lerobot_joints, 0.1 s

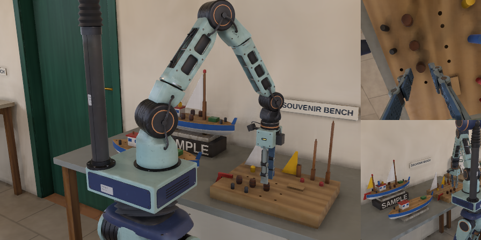R joints 29 29 -5 119 4 31 -127, 381 -227 59, 0 0 -100, 100 0 0, 39. Torso joints 445. Base. Camera -812 -680 609, 79 55 -26, 57 -82 -1
{"j1.pos": 28.8, "j2.pos": 29.5, "j3.pos": -4.7, "j4.pos": 119.3, "j5.pos": 4.3, "j6.pos": 31.4, "j7.pos": -126.7, "grip.pos": 28, "t1.pos": 445.0, "forward.pos": 0.0, "left.pos": 0.0, "turn_left.pos": 0.0}

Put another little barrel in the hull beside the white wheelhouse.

{"j1.pos": 28.8, "j2.pos": 30.0, "j3.pos": -4.6, "j4.pos": 119.4, "j5.pos": 4.3, "j6.pos": 30.7, "j7.pos": -126.6, "grip.pos": 28, "t1.pos": 444.9, "forward.pos": -0.1, "left.pos": 0.1, "turn_left.pos": 0.0}
